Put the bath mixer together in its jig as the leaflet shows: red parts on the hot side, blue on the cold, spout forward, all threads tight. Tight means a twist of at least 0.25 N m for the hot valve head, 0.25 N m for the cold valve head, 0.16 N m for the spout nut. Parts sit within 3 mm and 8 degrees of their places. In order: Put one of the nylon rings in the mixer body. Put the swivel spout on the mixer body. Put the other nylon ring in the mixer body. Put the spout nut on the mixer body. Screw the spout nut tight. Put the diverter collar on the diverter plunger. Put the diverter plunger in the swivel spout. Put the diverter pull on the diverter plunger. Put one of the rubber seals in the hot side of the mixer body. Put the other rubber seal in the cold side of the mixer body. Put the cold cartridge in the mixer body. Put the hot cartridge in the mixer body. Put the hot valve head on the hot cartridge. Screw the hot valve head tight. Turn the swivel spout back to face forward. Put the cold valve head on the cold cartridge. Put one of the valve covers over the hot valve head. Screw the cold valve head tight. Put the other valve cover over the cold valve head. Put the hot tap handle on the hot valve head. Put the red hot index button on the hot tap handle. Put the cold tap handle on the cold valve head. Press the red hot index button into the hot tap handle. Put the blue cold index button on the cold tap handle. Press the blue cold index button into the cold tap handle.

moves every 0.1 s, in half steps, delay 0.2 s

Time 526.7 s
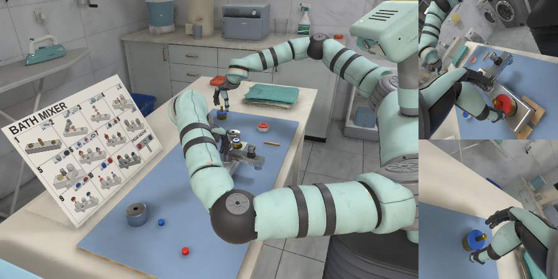C530 R509629545500600500450500587061t512502605i520576606m506576605e594567525 L503616431499600500443500418053t513494605i520428605m505428606e510595349

L552478507501490498500
L559484513500490500500
L564490515500492500500
L568498516500492500500
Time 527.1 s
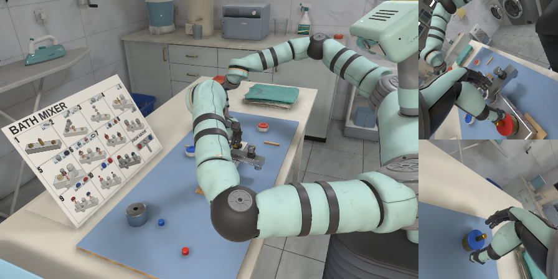C530 R509629545500600500450500587061t512502605i520576606m506576605e594567525 L513611432499600500450500413053t513494605i520428605m505428606e510591346

L566506517501492498500
L559514518501492498500
L547524516
L535534515
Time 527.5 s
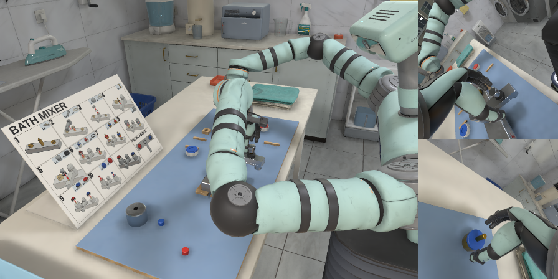C530 R509629545500600500450500587061t512502605i520576606m506576605e594567525 L527612436499600500456500410053t513494605i520428605m505428606e510590348

L521540508
L510542503
L504538499
L501532498
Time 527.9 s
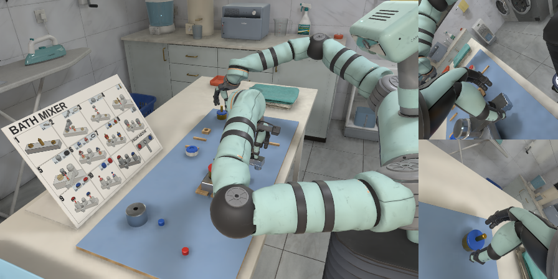C530 R509629545500600500450500587061t512502605i520576606m506576605e594567525 L533621439500600500457500410053t513494605i520428605m505428606e510596351

L501518498
hold
L502498499
hold
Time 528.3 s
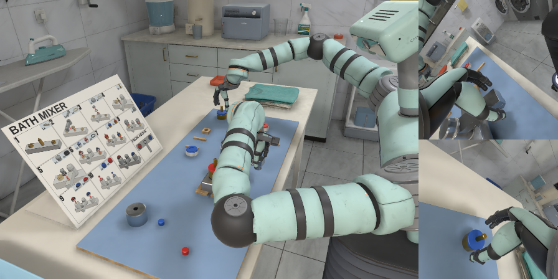C530 R509629545500600500450500587061t512502605i520576606m506576605e594567525 L533626439500600500457500410053t513494605i520428605m505428606e510599350

hold
L504496501
L505496506
L506496508
L505498506
L505498506
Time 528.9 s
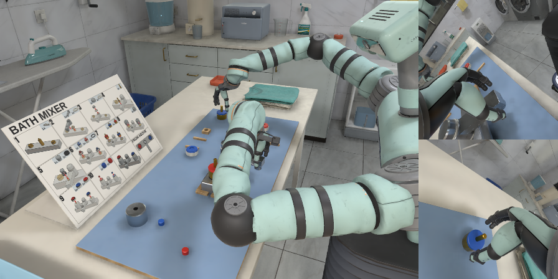C530 R509629545500600500450500587061t512502605i520576606m506576605e594567525 L534626440500600500457500410053t513494605i520428605m505428606e510599351

L506498508
L506498508
L507498506
Lt499499500
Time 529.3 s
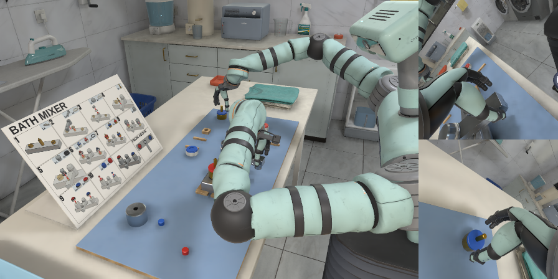C530 R509629545500600500450500587061t512502605i520576606m506576605e594567525 L535626442500600500457500410053t513494605i520428605m505428606e510599354

hold
L501496498
hold
Lt500498500
hold
Lt500498499
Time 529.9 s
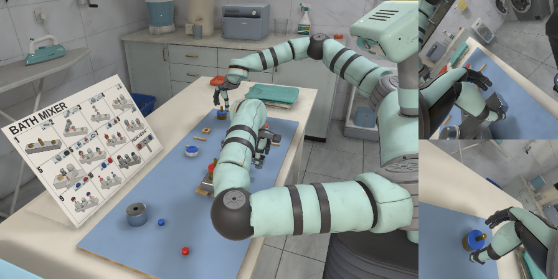C530 R509629545500600500450500587061t512502605i520576606m506576605e594567525 L535626443500600500457500410053t512494605i520428605m505428606e510599354

L502498501
L504498501
L504496501
L501496502t500499500
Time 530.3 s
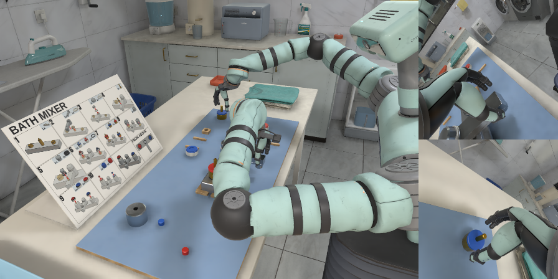C530 R509629545500600500450500587061t512502605i520576606m506576605e594567525 L535626443500600500457500410052t513493604i520428605m505428606e510599354

hold
hold
hold
L500498492500498500500t500498501m501502500
L498498487500496500500t500494501i500502500
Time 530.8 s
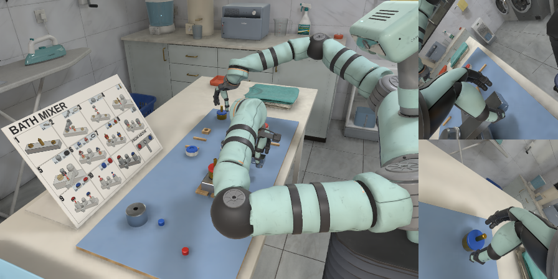C530 R509629545500600500450500587061t512502605i520576606m506576605e594567525 L535626444500600500457500410052t513492604i520428605m505428606e510599355

L496496486500494500500t500493500m500503499
L498496487t500494500i500503500
L498498491500498500500t500499500m500502500
Lt500499500i500505500m500505501
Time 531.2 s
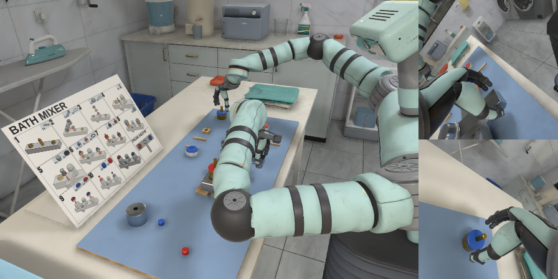C530 R509629545500600500450500587061t512502605i520576606m506576605e594567525 L534626442500600500460500408045t513488605i520430605m506430605e510599352

Li500505500
Lt500496500i500505500m500505500
Li500506500m500506500
Lt500496500i500506500m500506500
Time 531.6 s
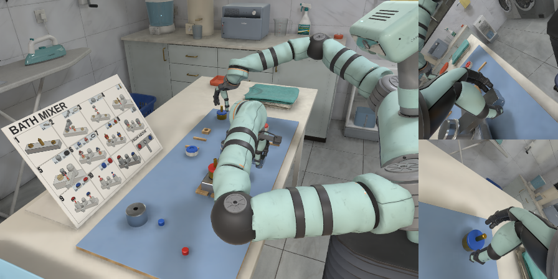C530 R509629545500600500450500587061t512502605i520576606m506576605e594567525 L534626441500600500461500408037t513485604i520435606m505435606e510599351

Lt500496500i500506500m500506500
Lt500496500i500506500m500506500
Lt500496500i500506500m500506500
Lt500498499i500502499m500501499
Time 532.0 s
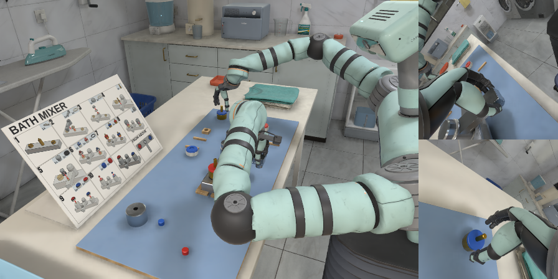C530 R509629545500600500450500587061t512502605i520576606m506576605e594567525 L534626441500600500461500408027t513481605i520441606m505441606e510599351

Lt500493499i499502499m500502499
hold
Li499503500m500503499
hold
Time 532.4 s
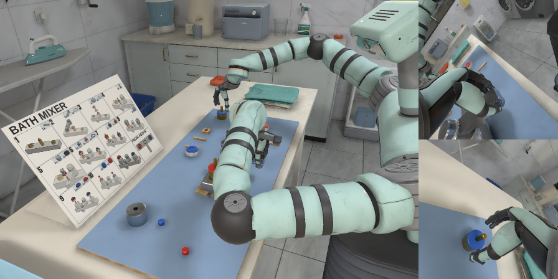C530 R509629545500600500450500587061t512502605i520576606m506576605e594567525 L534626441500600500461500408025t513481605i520443605m505443606e510599351

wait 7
L501496496
hold
hold
Lt501495499i500503499
Lt500498500i500501500m500501500
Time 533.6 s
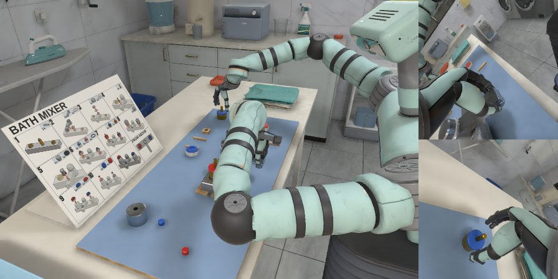C530 R509629545500600500450500587061t512502605i520576606m506576605e594567525 L534626441500600500461500408027t512482605i520442606m506442606e510598351

Lt500501500i500499500m500499500
Lt500501500i500498500m500498500
Lt500501500
hold
Lt500503500i500498500m500498500
Lt500507500i500491500m500493500
Lt500511500i500488500m500488500
Lt500508499
Li500495499
Li500499499
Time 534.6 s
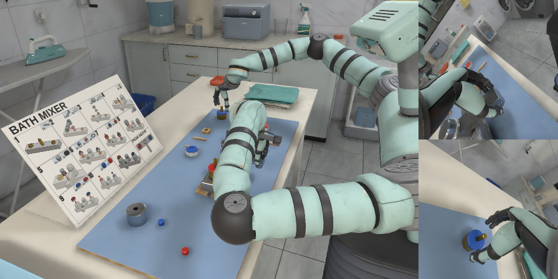C530 R509629545500600500450500587061t512502605i520576606m506576605e594567525 L534626441500600500461500408041t512488605i520434606m506435606e510598351

hold
hold
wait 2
L502480499
L502462499
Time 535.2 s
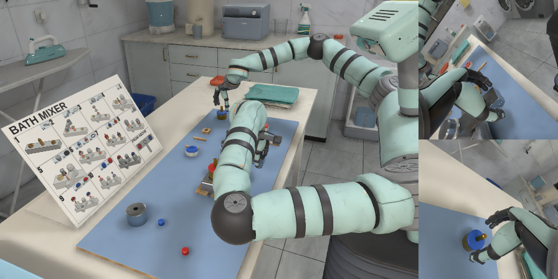C530 R509629545500600500450500587061t512502605i520576606m506576605e594567525 L534626441500600500461500408050t512492604i520430605m506429606e510598351

L501454496
L495454494502498501500t500501500i500498500m500499499
L485458487502488501500
L477462481500478500500t500502500
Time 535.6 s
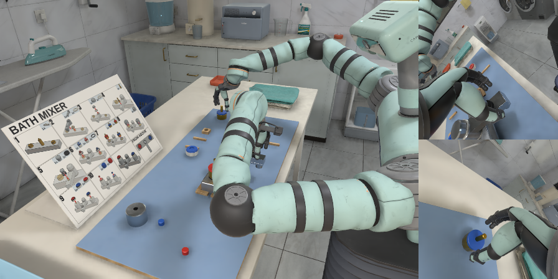C530 R509629545500600500450500587061t512502605i520576606m506576605e594567525 L534619441500600500461500408050t512492604i520430605m506429606e510594352

L470466474500474500500i500498500m500498500
L464474473500472500500t500502500
L458484471500470500500i500498500m500498500
L454492472499468502500t500502500
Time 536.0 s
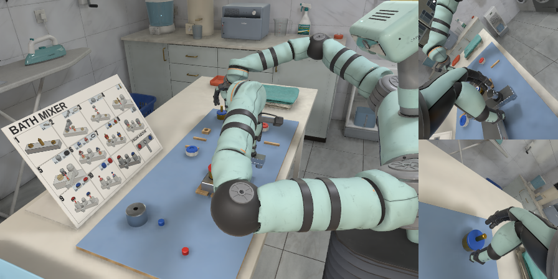C530 R509629545500600500450500587061t512502605i520576606m506576605e594567525 L527611436500600501479501402055t512494604i520427605m506427605e511587344

L454496474499466502500m500498500
L454498474500466500500i500499500
L452498473500466500500t500502500i500498500
L452498473500466500500m500499500
